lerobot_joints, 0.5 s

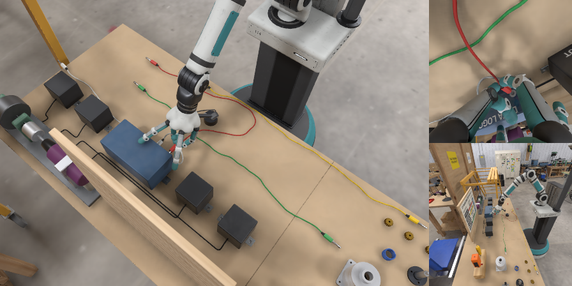R joints 0 31 106 0 21 0, 675 -2 44, 38 0 -93, 93 -1 38, 158, tips 0 28 98, 9 -3 145, 69 95 129, -70 96 128, -9 -2 145. Torso joints 673. Base. Camera 1014 408 1008, -38 -29 -88, -63 78 1
{"j1.pos": 0.3, "j2.pos": 30.5, "j3.pos": 106.0, "j4.pos": 0.0, "j5.pos": 21.4, "j6.pos": 0.1, "grip.pos": 100, "thumb_x.pos": 0.0, "thumb_y.pos": 28.0, "thumb_z.pos": 98.2, "index_x.pos": 9.1, "index_y.pos": -2.7, "index_z.pos": 145.1, "middle_x.pos": 68.5, "middle_y.pos": 95.0, "middle_z.pos": 129.4, "ring_x.pos": -69.8, "ring_y.pos": 96.3, "ring_z.pos": 128.3, "little_x.pos": -8.6, "little_y.pos": -2.3, "little_z.pos": 144.9, "t1.pos": 673.2, "forward.pos": 0.0, "left.pos": 0.0, "turn_left.pos": 0.0}

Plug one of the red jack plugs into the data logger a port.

{"j1.pos": 0.3, "j2.pos": 32.6, "j3.pos": 101.1, "j4.pos": 0.3, "j5.pos": 24.2, "j6.pos": -0.1, "grip.pos": 100, "thumb_x.pos": 0.0, "thumb_y.pos": 27.9, "thumb_z.pos": 98.8, "index_x.pos": -0.3, "index_y.pos": 0.6, "index_z.pos": 139.3, "middle_x.pos": 68.8, "middle_y.pos": 95.2, "middle_z.pos": 129.1, "ring_x.pos": -68.9, "ring_y.pos": 94.1, "ring_z.pos": 129.4, "little_x.pos": -0.1, "little_y.pos": -0.3, "little_z.pos": 140.1, "t1.pos": 673.2, "forward.pos": 0.0, "left.pos": 0.0, "turn_left.pos": 0.0}
